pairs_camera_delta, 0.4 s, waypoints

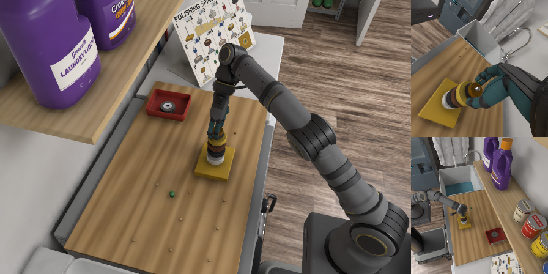R 37 -21 958, -3 64 76, -42 69 -59, 42, tips 12 12 104, 20 67 106, 5 67 105. Base. Camera 902, 3 -64 -76

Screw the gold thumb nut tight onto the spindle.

position x=+0 y=+1 z=+0 rotation rx=-0.2 ry=+4.5 rz=+5.3 grip=-16 thumb thumb_x=+1 thumb_y=+7 thumb_z=+0 index index_x=+0 index_y=-10 index_z=+0 middle middle_x=+0 middle_y=-7 middle_z=+0
